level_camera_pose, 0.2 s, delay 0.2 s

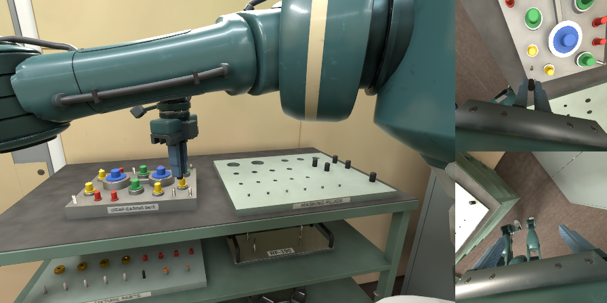R 583 44 437, 0 100 0, 94 0 -35, 110. L -111 195 509, 1 100 0, 40 0 92, 13. Base. Camera 292, 0 29 96, 100 1 0
R646511359500600500594500465110 L472549377501600500540500592013 B500500500

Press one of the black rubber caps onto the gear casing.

L447549375500600500539500592011
